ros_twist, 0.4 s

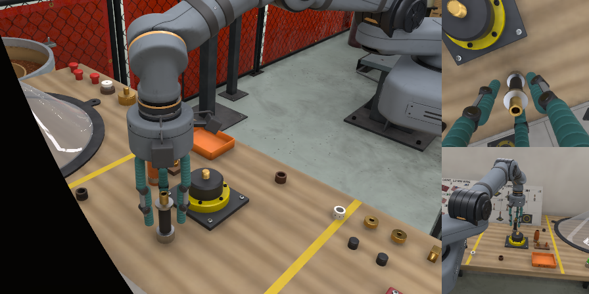R 405 538 65, 0 -1 -100, -98 -17 0, 48. Base. Camera 55 963 558, 42 -73 -55, -85 -52 4

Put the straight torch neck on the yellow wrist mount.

twist: {linear: {x: 0.000, y: -0.001, z: -0.093}, angular: {x: 0.00, y: 0.00, z: 0.00}}
gripper: {position: 0.048}
cmd_vel: {linear: {x: 0.000, y: 0.000}, angular: {z: 0.000}}
